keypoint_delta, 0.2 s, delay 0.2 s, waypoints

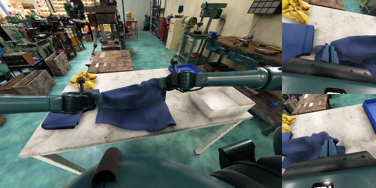R 106 311 450, -27 57 78, 94 0 33, 3. L -235 367 392, 1 59 81, 100 0 -2, 4. Base. Head -15 42. Camera 507, 0 67 74, 100 0 0

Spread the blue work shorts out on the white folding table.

R514528460487499494477499494 L486525483528493498538493504 B500500500 E502500
